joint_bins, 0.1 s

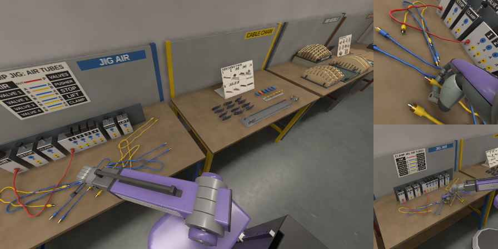R joints -33 76 81 -6 -47 20, 582 350 14, -14 3 -99, 95 30 -12, 0, tips 17 36 104, 19 58 103, 7 32 71, -8 28 65, -17 31 57. Torso joints 708. Base. Camera 16 120 838, 51 -45 -73, -66 -75 0

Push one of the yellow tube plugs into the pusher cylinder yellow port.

128 131 137 119 122 149 0 128 128 128 128 128 128 128 128 128 128 128 128 128 128 128 128 128 128 128
